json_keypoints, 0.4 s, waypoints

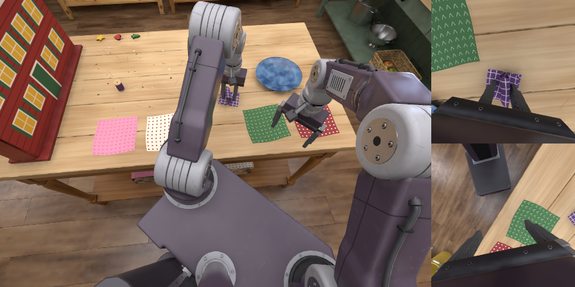R 403 59 107, 0 0 -100, 0 100 0, 110. L 457 355 16, 0 0 -100, -44 90 0, 35. Camera -10 42 698, 34 28 -90, 64 -77 0
{"right": {"points": [403.7, 59.3, 227.1, 403.4, -6.0, 107.3, 403.4, 124.0, 107.0]}, "left": {"points": [457.2, 354.9, 135.9, 444.8, 379.3, 15.9, 469.3, 329.8, 16.0]}}

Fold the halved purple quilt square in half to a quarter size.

{"right": {"points": [402.7, 58.5, 227.8, 402.5, -6.7, 107.9, 402.5, 123.3, 107.8]}, "left": {"points": [457.3, 354.4, 139.6, 451.9, 364.4, 19.7, 461.9, 344.6, 19.6]}}
